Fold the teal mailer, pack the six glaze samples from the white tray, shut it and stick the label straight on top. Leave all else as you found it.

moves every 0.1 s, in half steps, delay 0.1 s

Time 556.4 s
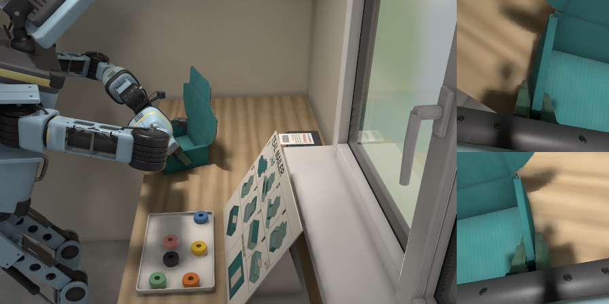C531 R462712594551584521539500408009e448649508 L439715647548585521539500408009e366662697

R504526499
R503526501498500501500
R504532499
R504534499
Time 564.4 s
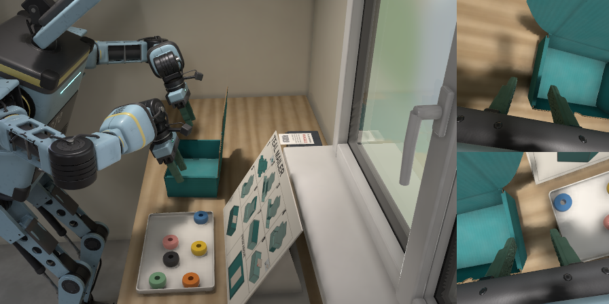C531 R464692540533594498494500400055e413637473 L466684618531594487493488401051e428647695

R543508386500504510500 L533424570470522516500
R538522385501508509500 L542440547473540504500
R530536385501512504500e464508469 L545458523479550495500
R525544388499514503500e462508470 L542472508485554489500
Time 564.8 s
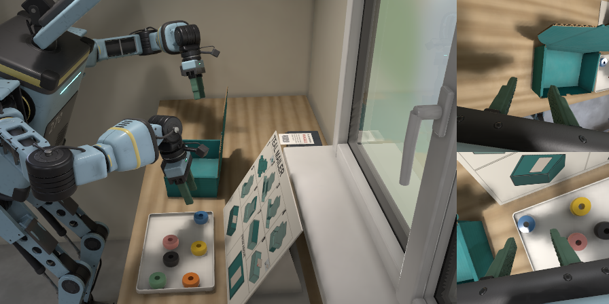C531 R473695515526597498490501401055e404638464 L474668631517591462474466409051e419643708

R519550390498516501500e466514475 L539482497489554483500
R516554392500518500500e472518480 L538488491489552481500
R511540420499514498500 L536490490489552481500
R504518463 L534488489492554481500
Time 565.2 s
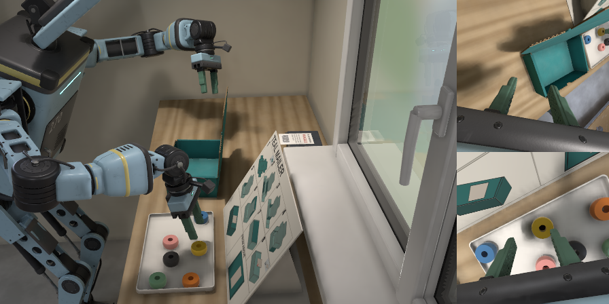C531 R477706492524597495478500402055e397640459 L483664630509585448438464430051e421644705

L534488489492554481500
L534488489491552480500
L535490491491552480500
L533490492492552481500
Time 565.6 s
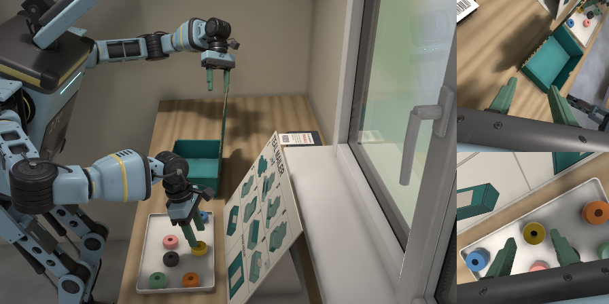C531 R477707490525597494477500403055e395641458 L490662628498581441412471463051e427645697

L533490492492552481500
L533490492491552480500
L523492494493540486500
L509496496497518492500
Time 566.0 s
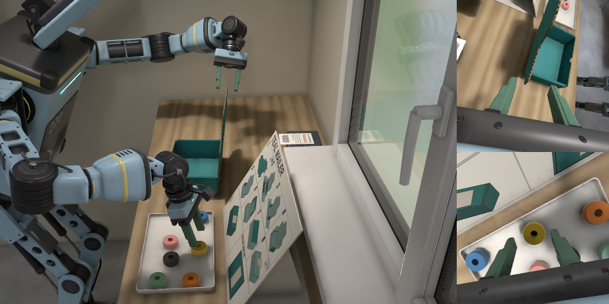C531 R477707490525597494477500403055e395641458 L497659626485578439402483501051e434642684

hold
hold
hold
hold
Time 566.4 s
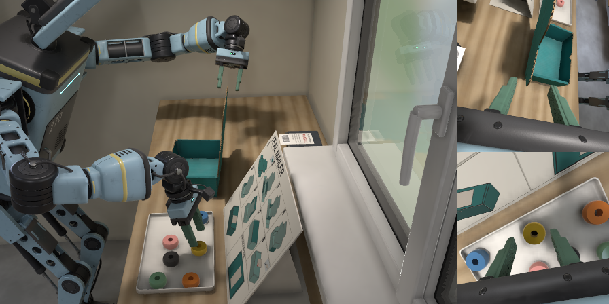C531 R477706490525597494477500403055e395641458 L498659626485578439401485505051e436640681

hold
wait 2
R500518500
R500536500
R500544500 L499502498
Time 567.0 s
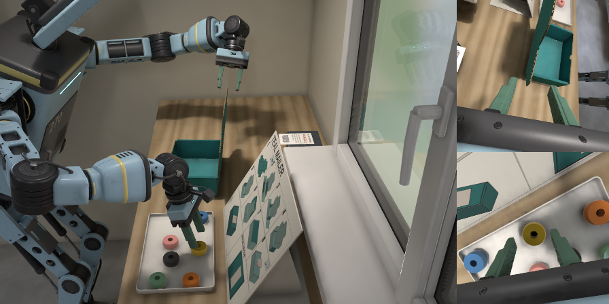C531 R477709490525597494477500403055e395642458 L498659626485578439401485505051e436640681

R501538502
R501524502
hold
R499502498
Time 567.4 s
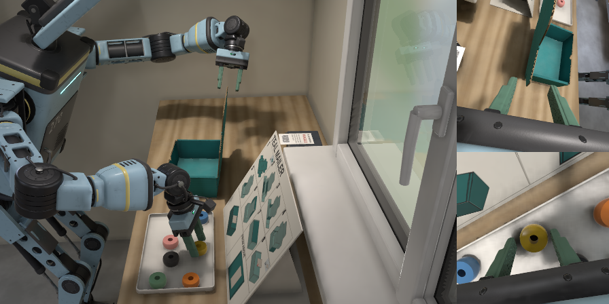C531 R477716490525597494477500403055e396645459 L497659626485578439401485505051e436640682

hold
R500500500500500500481
hold
hold
hold
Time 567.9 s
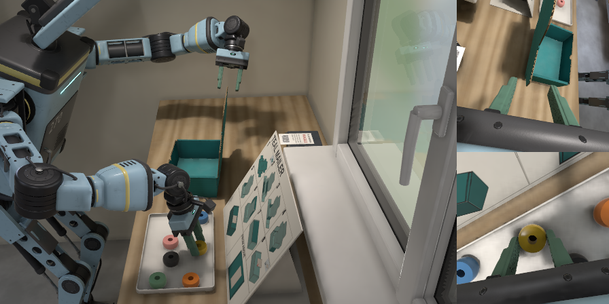C531 R477716490525597494477500403043e396645459 L497659626485578439401485505051e436640682

hold
R500500500500500500492
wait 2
R500462510
R498426526500496500500
R494420565500490500500e515466507
R490434602501486502500e532472522
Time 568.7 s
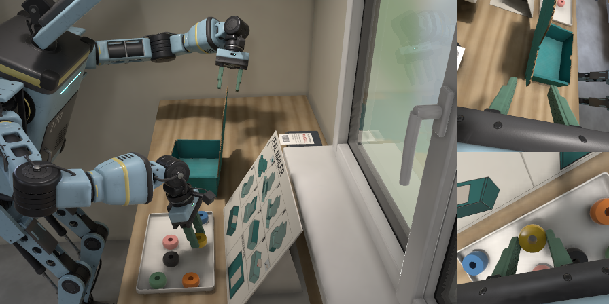C531 R477708492525597494478500402042e396643458 L497659626485578439401485505051e436640681

R492442619501484502500e544478533
R494448623500484500500e551482543
R498462625500486500500e560486556
R504472630500490500500e562488566
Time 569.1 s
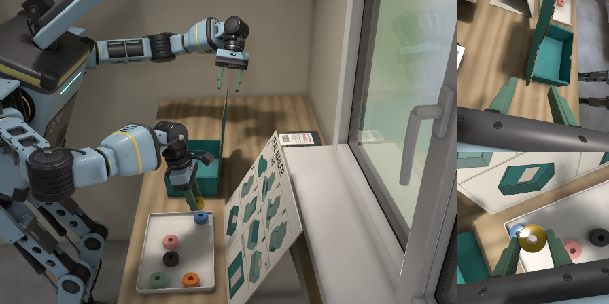C531 R475695516525597497489500401042e405637465 L497660626485578439401485505051e436641682

R507484634e567494580
R509490634500498500500e564496590
R511496633e559500598
R513494632e553498602
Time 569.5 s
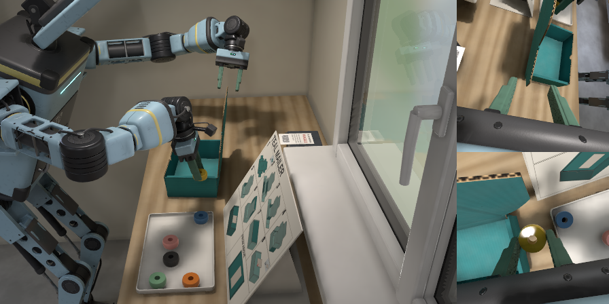C531 R476691545525597498493499400042e419636482 L497660626485578439401485505051e436641681

R511498630e546498609
R511496630e536498613
R511492630e528496619
R509502627e518504619
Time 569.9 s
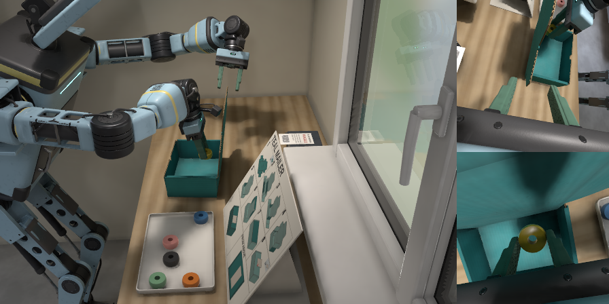C531 R479690573525597498494500400042e429635506 L497659626485578439401485505051e436640681

R508532601e509518598
R504570570e501536569
R504598534e497552538 L500500500
R501604509e494556516
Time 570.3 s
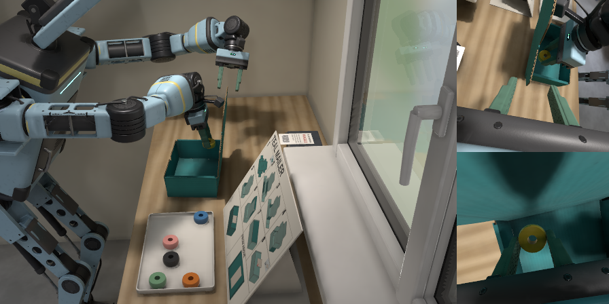C531 R481697595525597498494499400042e432639528 L497660626485578439401485505051e436641682

R501588497
R499560498
R500530500
hold
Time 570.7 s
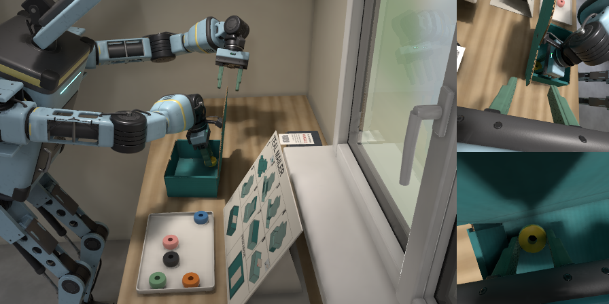C531 R481715597525597498494500400042e431649531 L497659626485578439401485505051e436640682

hold
hold
R499502498500500500515
R499502498500500500513
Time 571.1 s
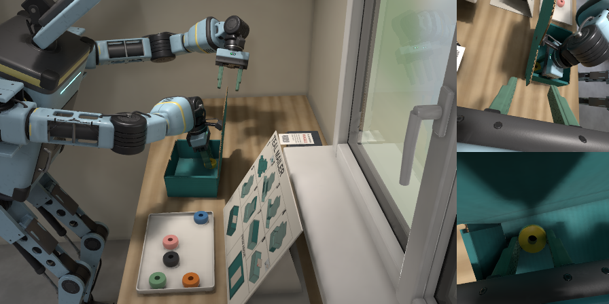C531 R481716597525597498494500400045e430650531 L497659626485578439401485505051e436640682

hold
hold
R501474502
R503428501
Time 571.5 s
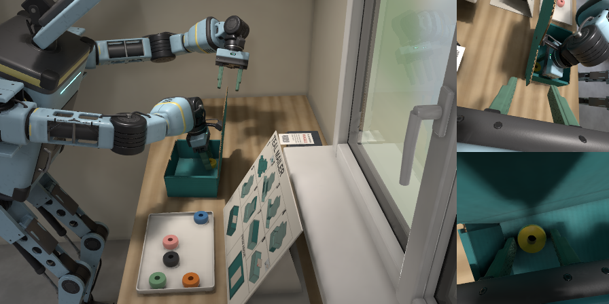C531 R481716596525597498494500400055e430650531 L497659626485578439401485505051e436640682

R502396496e508442487
R499390491e506436484
R489412466500502500500e502450457
R477450424500504500500e498472416
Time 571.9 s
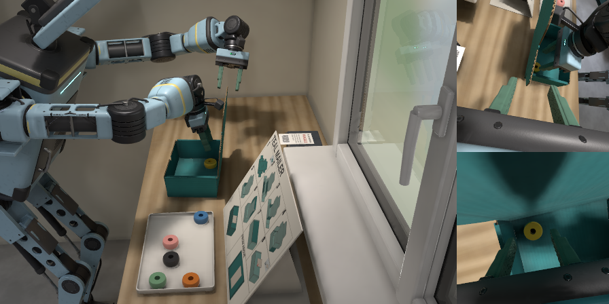C531 R481695595526597498494500400055e432639528 L497659626485578439401485505051e436640682

R467484392500506500500e490490390
R463498382501506502500e480498383
R462500383501506502500e471500387
R460506385498508501500e463502389
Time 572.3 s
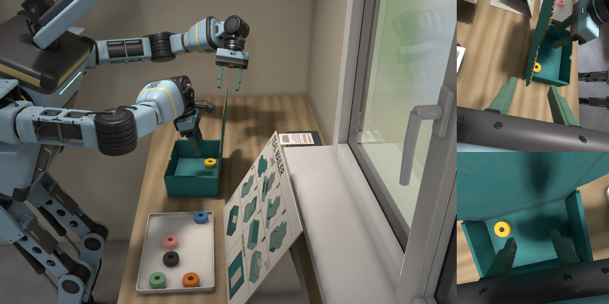C531 R474690573526597498490501401055e429635506 L497659626485578439401485505051e436640682

R460504385498508501500e455500395
R462506383498506501500e446502396
R463506382500506500500e437500398
R463512382499508503500e430504405 Le501496502
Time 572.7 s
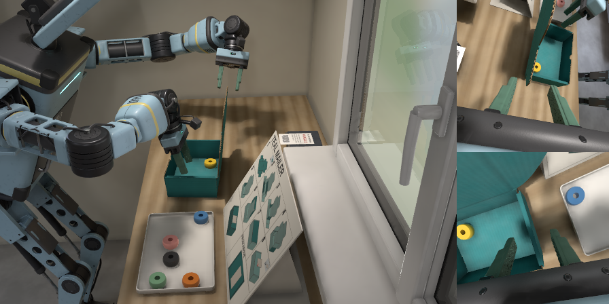C531 R465691548526596496485500401055e420635483 L497659626485578439401485505051e435640682

R469516383499512503500e427506414
R476524383500514500500e425508425
R481540384498516501500e426514434
R491544387498520501500e432514447
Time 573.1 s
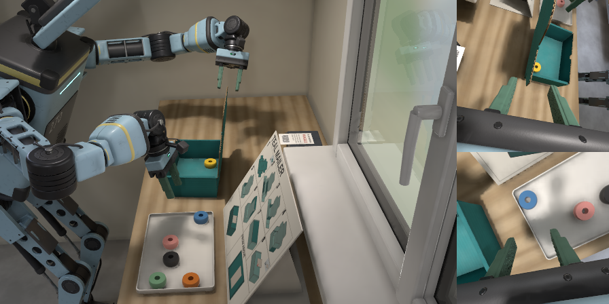C531 R459695523525597494476500403055e404637464 L497660626485578439401485505051e435640682

R495548390500522500500e436512456
R497550389500520500500
R496536413500516500500
R498518458
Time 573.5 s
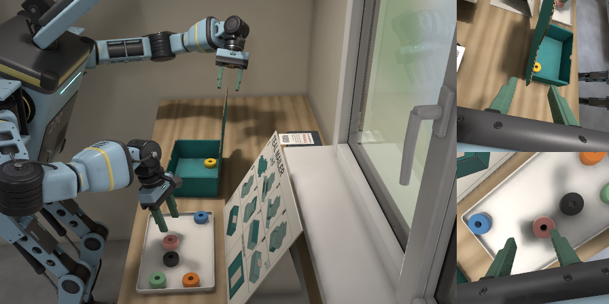C531 R457706499524597490462500408055e389640454 L497659626485578439401485505051e435640682

hold
hold
hold
hold
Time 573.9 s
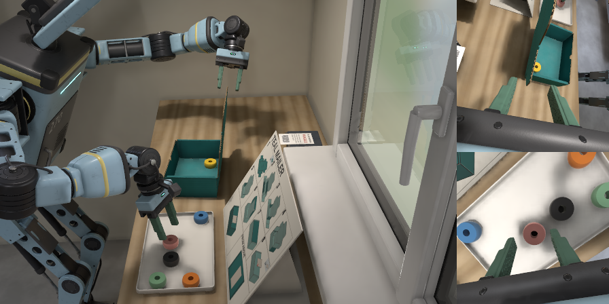C531 R457707496523597490460500408055e386640452 L497659626485578439401485505051e435640682

R500518500
R500536500
R502544499
R502540499
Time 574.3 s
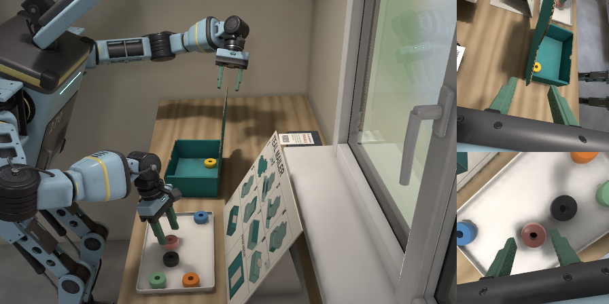C531 R457712496523597490460500408055e387642453 L497659626485578439401485505051e435640682

R500524500
R500508500
hold
hold
R500498500500500500481
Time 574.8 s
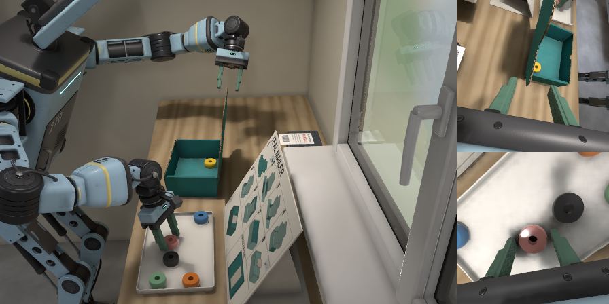C531 R458716496523597490460500408055e387644453 L497659626485578439401485505051e435640682

hold
hold
hold
hold
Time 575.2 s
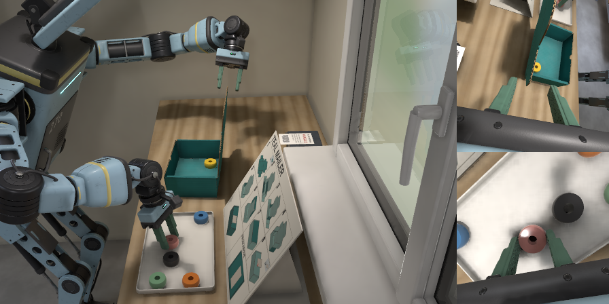C531 R458716496523597490460500408042e387644453 L497659626485578439401485505051e435640682

R500500500500500500492
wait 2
R501466509
R503432525500496500500
R503424561500488500500e529472514
R503438597500482500500e552476530
